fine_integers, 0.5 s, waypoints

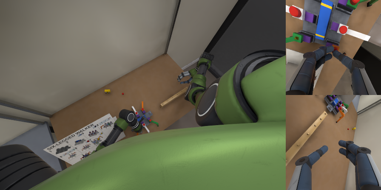R 427 -458 183, 1 81 -59, 44 53 73, 27, tips 0 -22 146, 12 21 147, -12 22 147. L 193 -9 103, 1 1 -100, -88 -47 -1, 0, tips 0 7 144, 12 -7 146, -12 -10 146. Base. Camera 88 -20 1005, 36 -12 -93, -32 -95 0
42663,-45785,18322,-6069,-25698,-13070,2694,0,-2250,14565,1152,2145,14718,-1151,2163,14707,19297,-879,10347,-26895,16066,-67,0,0,693,14390,1151,-712,14621,-1152,-977,14605,0,0,0

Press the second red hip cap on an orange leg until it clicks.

42578,-45764,18353,-6063,-25706,-13074,2708,0,-2202,14508,1151,2157,14713,-1152,2174,14702,18906,-1014,9892,-26895,16070,-73,2235,0,2051,14561,1152,-1929,14658,-1151,-1891,14684,3,17,1
